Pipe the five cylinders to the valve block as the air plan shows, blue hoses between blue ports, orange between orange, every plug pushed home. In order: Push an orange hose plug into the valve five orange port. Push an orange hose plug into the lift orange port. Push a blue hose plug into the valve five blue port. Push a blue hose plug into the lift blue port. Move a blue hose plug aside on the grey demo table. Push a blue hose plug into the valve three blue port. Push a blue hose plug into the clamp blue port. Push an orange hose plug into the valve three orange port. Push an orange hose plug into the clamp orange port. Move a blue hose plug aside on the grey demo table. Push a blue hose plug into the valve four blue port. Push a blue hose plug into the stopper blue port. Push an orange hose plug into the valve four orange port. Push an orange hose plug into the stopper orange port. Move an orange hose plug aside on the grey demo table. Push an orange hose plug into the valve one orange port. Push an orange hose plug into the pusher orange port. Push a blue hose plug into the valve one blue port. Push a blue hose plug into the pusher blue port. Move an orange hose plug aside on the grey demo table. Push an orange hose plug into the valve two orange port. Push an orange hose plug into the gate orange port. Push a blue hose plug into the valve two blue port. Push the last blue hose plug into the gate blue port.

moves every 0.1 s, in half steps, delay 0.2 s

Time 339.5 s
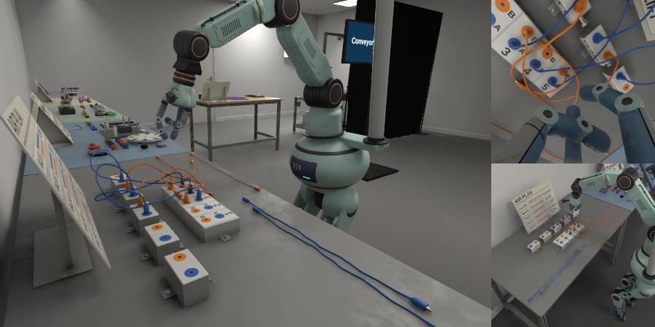C517 R452545458480598495420487559027t500528602i515509646m485509647e531452511

R453508524468534441500
R460508523473530448500
R478506515482518468500
R495506504493506488500
hold
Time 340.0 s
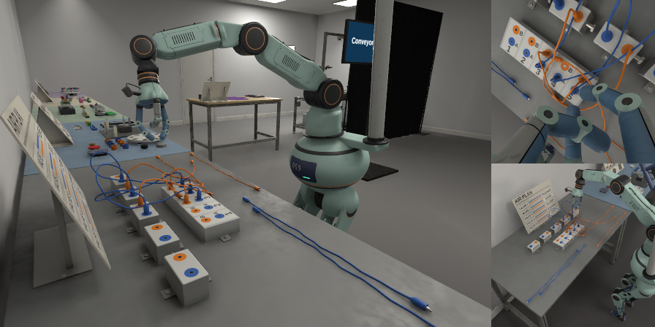C517 R440545463522592467447540575027t500528602i515509646m485509647e508474518

hold
hold
R501500502
R508514493503498501500
R520540478506492504500
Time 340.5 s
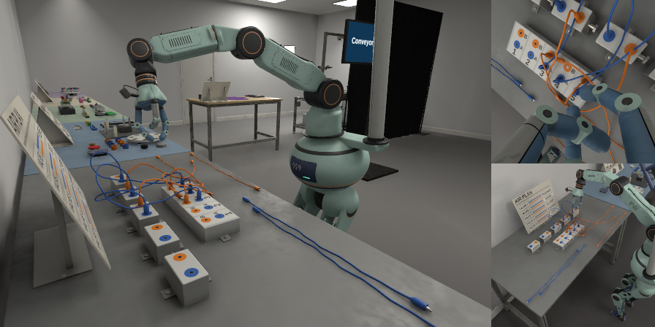C517 R441546463524591465449542575027t500528602i515509646m485509647e505477519

R531564463508484505500
R537578455510480509500
R539584454510482509500
R534580460510482509500
R524570472507486508500
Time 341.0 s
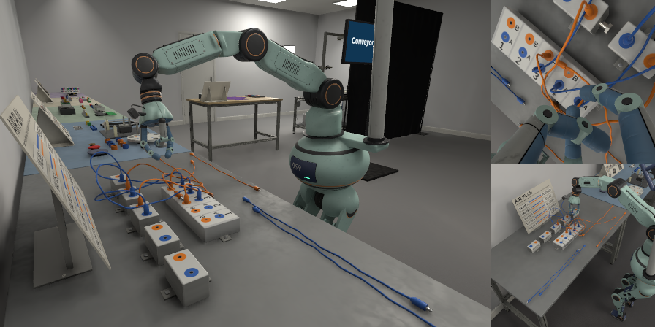C517 R447560455523594474438535571027t500528602i515509646m485509647e507480513

R512566487
R503552497
R499540498
R499526498
hold
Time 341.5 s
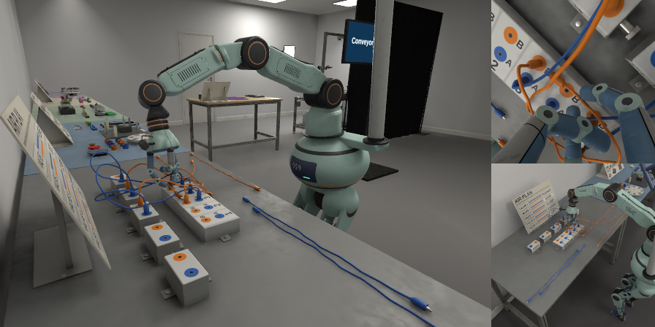C517 R452578450521596479432529567027t500528602i515509646m485509647e508486506

hold
hold
hold
Ri483490492m518490491
Ri480489487m520489487
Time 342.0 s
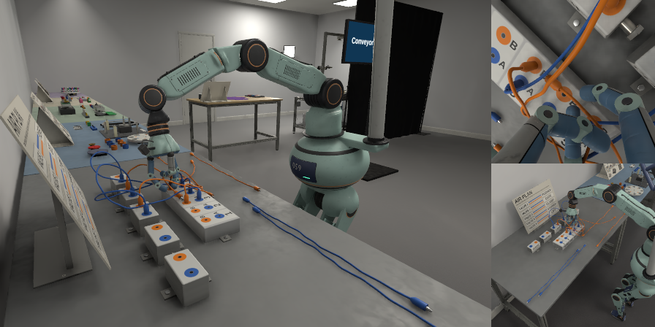C517 R451580450521596479432529567026t500528602i515509646m485509647e507488506

Ri481489486m519489486
Ri481491485m519491485
Ri480493485m520493485
Ri480495485m520495485
Rt500500499i479496484m521496484
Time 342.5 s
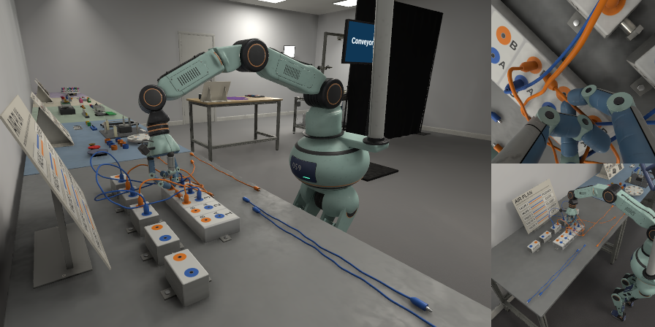C517 R451580450521596479432529567013t500528602i507497640m493497640e507488506

hold
Ri479497484m521497484
Rt500500501
Ri479497484m521497484
hold
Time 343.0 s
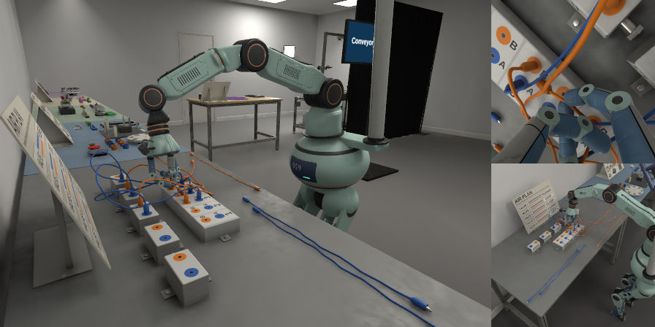C517 R451580450521596479432529567015t500528601i506494637m494494638e507488506

Ri479498484m521498484
hold
Ri479498484m521498484
Rt500500499
hold
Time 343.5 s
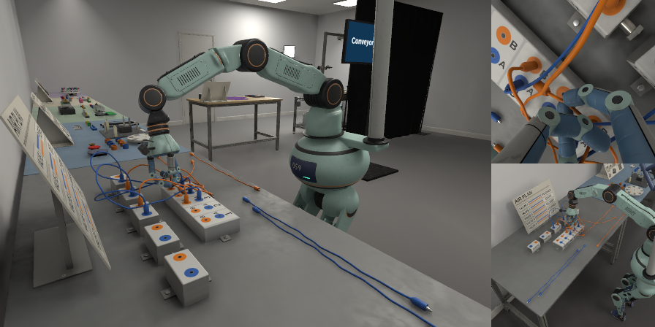C517 R451580450521596479432529567015t500528603i506493636m494493637e507488506

hold
R500478500i479499484m521499484
R500452500t500500501
R500426500
R502408499
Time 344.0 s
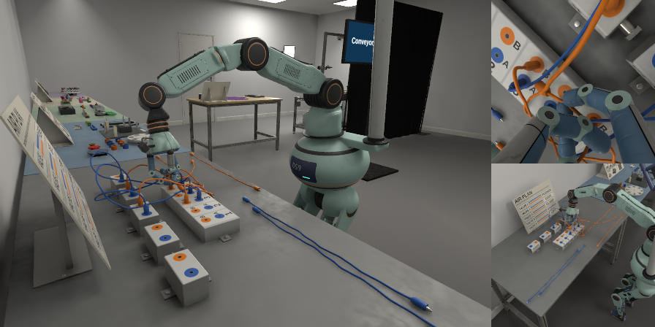C517 R451577450521596479432529567015t500528602i506493636m494493636e507487506

R500404500m521499484
R500410500i479499484
R500426500
R500442500t500500499
R500470500i479499484m521499484
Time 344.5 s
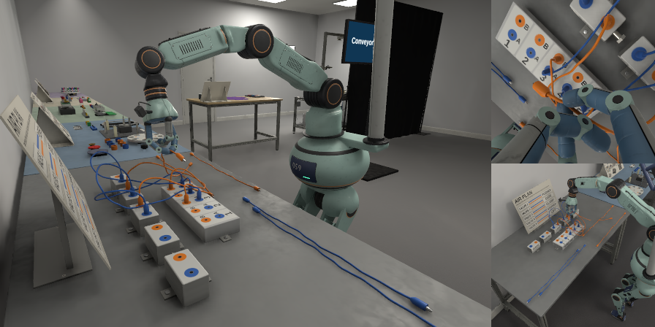C517 R452553450520596479432529567015t500528603i506493635m494493635e511477508

hold
R500500500
hold
Rt500500501
hold
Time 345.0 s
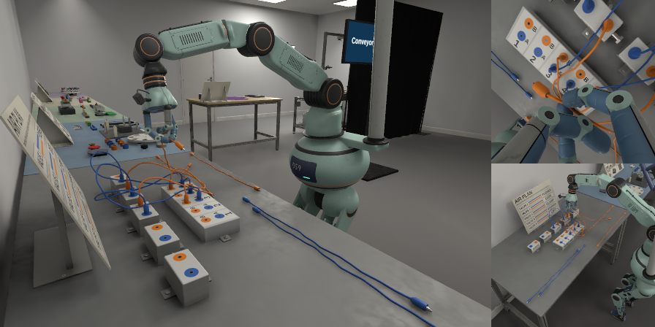C517 R452548450521596479432529567015t500528602i506493635m494493635e512476509

R503500503i480499484
R524496514
R549490529
R571484542497504497500t500500499i480499484m520499484
R588482553493506492500
R597484556490508491500i480499484m520499484
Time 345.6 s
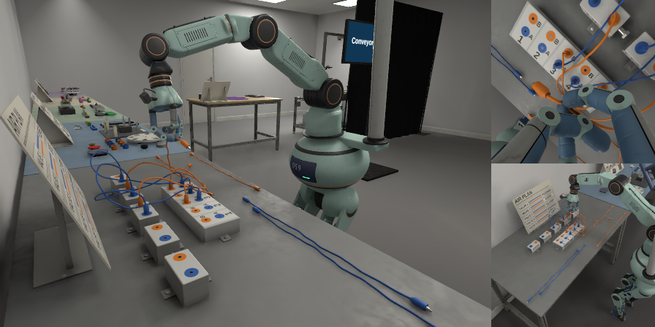C517 R457547453520596479432529567015t500528603i506493634m494493634e516467511

R604490556490508491500i480499484m520499484
R610502549492508490500i480499484m520499484
R611516540491508488500t500500501i480499484m520499484
R610534526491508488500i480499484m520499484
R605552515490508489500i480499484m520499484
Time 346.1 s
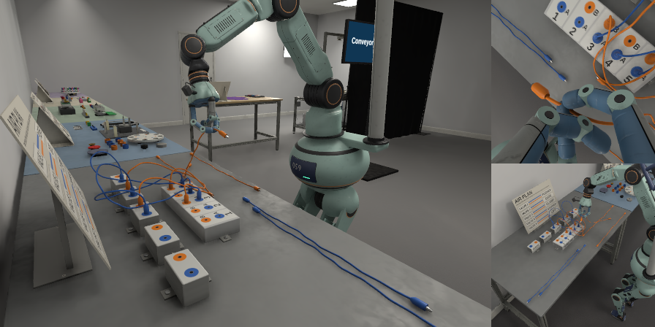C517 R484544466525592469439539569015t500528602i506493633m494493633e534445524

R595568504490508491500m520499484
R581578496492508490500i480499484m520499484
R565584487492508490500t500500499
R549584482491506493500i481499484m520499484
R535576481493504494500
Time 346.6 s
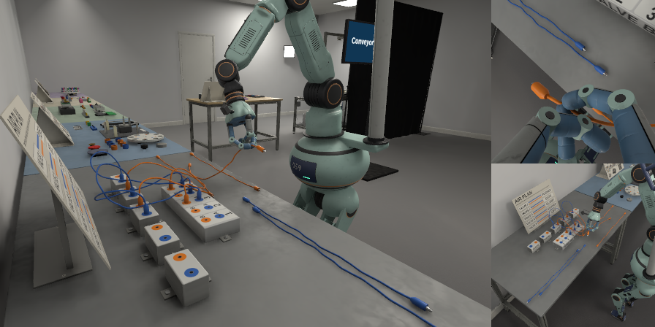C517 R511559468530586459449551569015t500528603i505493632m494493632e541440525

R528566483496504495500i481499484m520499484
R520552486i481499484m519499484
R516538490t500500501m519499484
R509520495i481500484m519499484
Ri481500484m519500484
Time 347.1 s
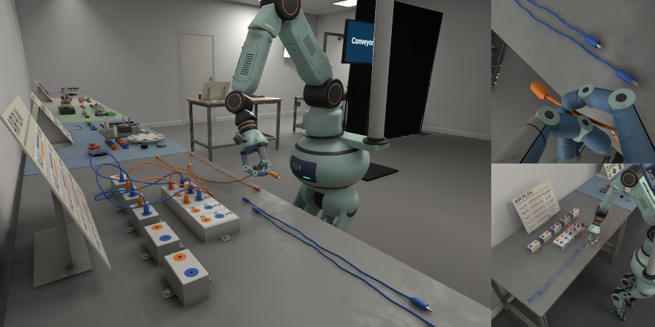C517 R521578463532582453454557568015t500528602i506492630m495493630e532449516

Ri481500484m519500484
Ri481500484m519500484
Rt500500499i481500484m519500484
Ri482500484
Ri482500484m518500484
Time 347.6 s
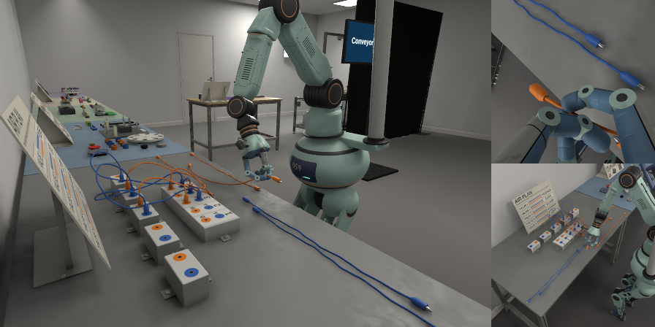C517 R522581462532582453454557568015t500528603i505493628m495493628e531451515

Ri482500484m518500484
Ri482500484m518500484
Rt500500501i482500484m518500484
Ri482500484m518500484
Rm518500484
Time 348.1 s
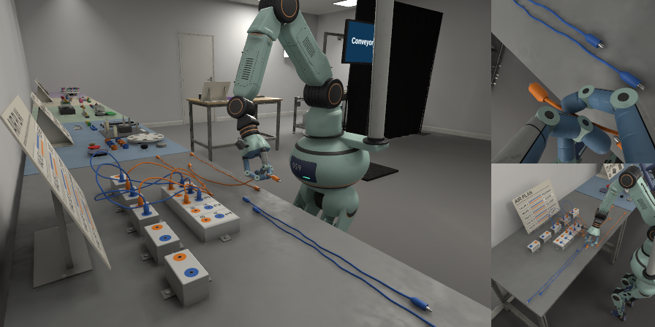C517 R522581462532582453454557568015t500529602i505493626m495493626e531451515

Ri483500484
Rm517500484
Ri483500484m517500484
Rt500499500i483500484m517500484
Ri483500484m517500484
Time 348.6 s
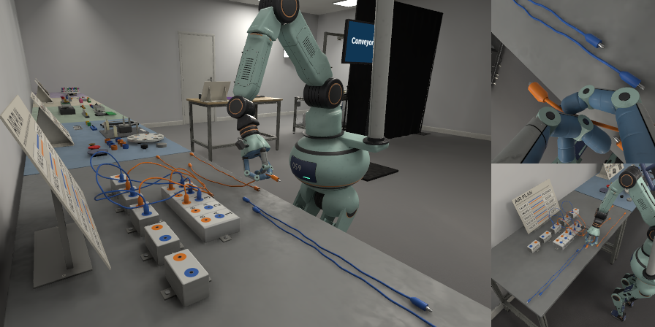C517 R522581462532582453454557568015t500529602i505493624m495493624e531451515

Rm517500484
Rt500500501i483500484
Rm517500484
hold
R500502500
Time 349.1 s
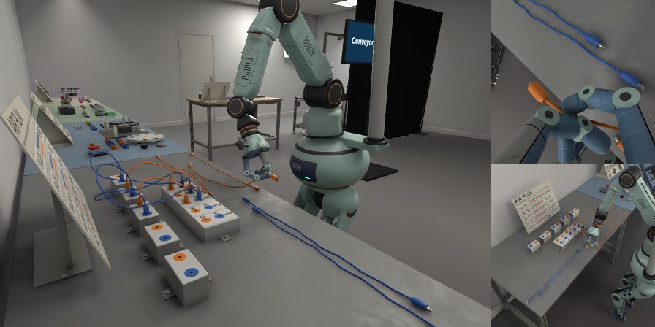C517 R522581462532582453454557568015t500528601i505493623m495493623e531451515

R493520505i483500484
R487542511
R483556513
R483558513t500500499
R486548514
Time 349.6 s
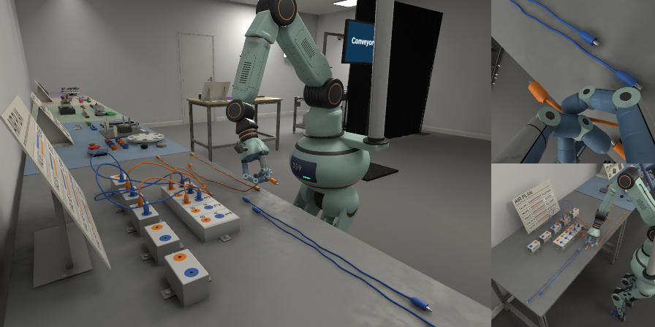C517 R521585463532582453454557568015t500528602i505493623m495493623e528454514

R489534510t500499500
R493518505t500500501m516500484
hold
hold
hold
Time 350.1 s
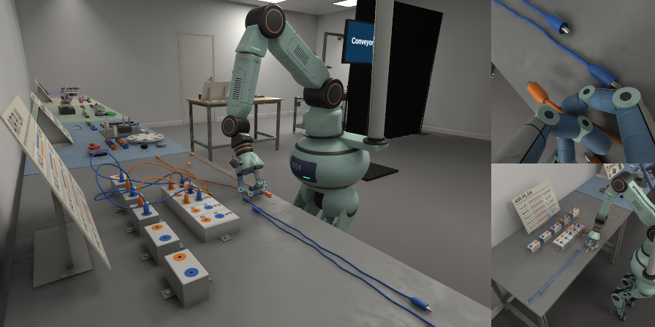C517 R517596466532582452454558568014t500528601i505493623m495493623e520463511

hold
Ri490504503m511503503
Ri498508508m503508507
Rt500499500i498508508m502508508
Ri500507507m500506507
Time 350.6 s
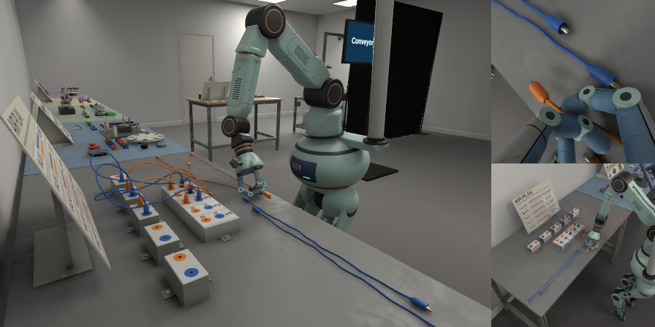C517 R517596466532582452454557568014t500529601i505494624m494494624e520462511

Ri501504506m499504506
Rt500500501i502504506m499503506
Ri503504506m500504505
Ri504505507m500505506
R502506499i504506506m498507506
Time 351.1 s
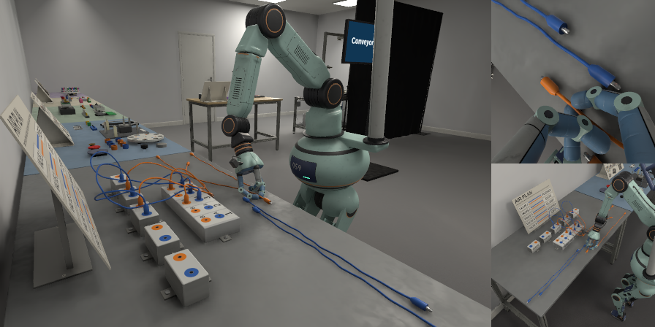C517 R517596466532582452454557568013t500528602i508502637m493503637e520462512

Ri505510507m495510507
Ri506513507m490514508
Rt500500499i507517507m486517508
Ri509520507m482519508
R502508499i512522507m481518508
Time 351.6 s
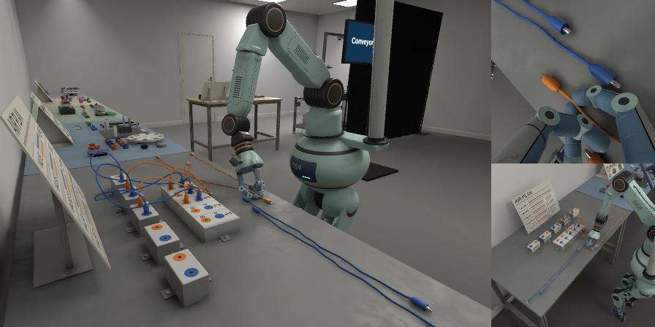C517 R517595466532582452454557568014t500528603i509503641m494504641e521461512

R501490502494496496500
R500470500488492490500
R502462499488492490500t500500501i505496503m499497503
R504464499488492491500i501484500m506488499
R504478499i497487499m507490498
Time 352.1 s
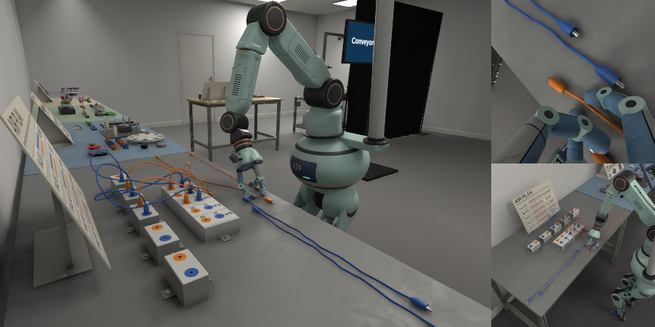C517 R517591466536579450454562564038t500528602i516520647m479518648e521460514

Ri497497498
R500498500499500498500i498502499m501500499
R500500500
Rm500501500
R500500500
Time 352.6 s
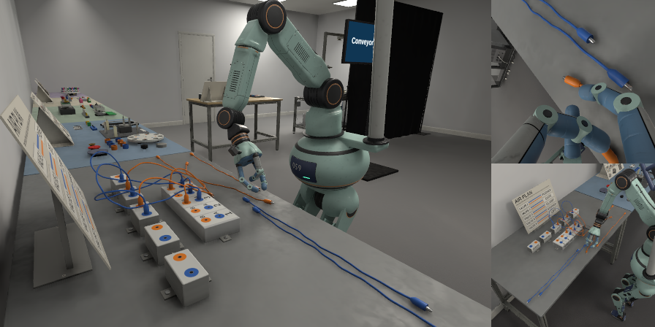C517 R518586466541574447455567559026t500528602i515508647m485508647e521458516

hold
hold
hold
R505504492500488500500
R512508481500476500500
R517510477500472500500
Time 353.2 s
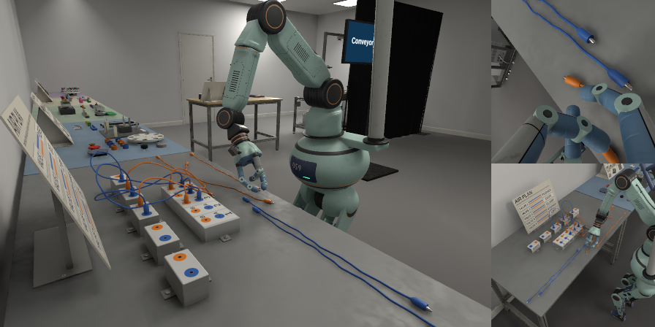C517 R518586465541574447454567558026t500528602i515509647m485509647e521459516

R517510477500472500500
R517508477500472500500
R515510477500474500500
R510518486500484500500
R503526497
